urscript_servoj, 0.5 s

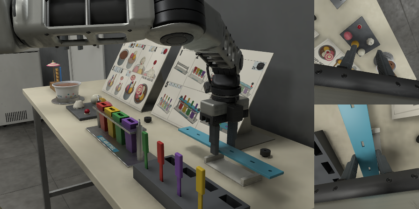R joints 95 36 -119 71 -77 67 -56, 540 -258 59, 0 0 -100, 100 -5 0, 41. L joints 110 72 -93 104 -80 104 -108, 400 362 262, 0 0 -100, -62 78 -1, 46. Torso joints 407. Base. Camera 12 -776 374, 53 80 -27, 84 -55 -1
servoj([1.6666, 0.6234, -2.0793, 1.2447, -1.3411, 1.1713, -0.9699]) # right
rq_move(159) # right
servoj([1.9134, 1.2570, -1.6175, 1.8183, -1.3969, 1.8086, -1.8895]) # left
rq_move(148) # left
set_torso([0.407])
set_base([0.000, 0.000, 0.0000])

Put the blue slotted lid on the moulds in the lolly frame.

servoj([1.7926, 0.5454, -2.0505, 1.5124, -1.3489, 1.2271, -0.6432]) # right
rq_move(182) # right
servoj([1.9117, 1.2582, -1.6186, 1.8195, -1.3983, 1.8061, -1.8898]) # left
set_base([0.000, 0.000, 0.0004])
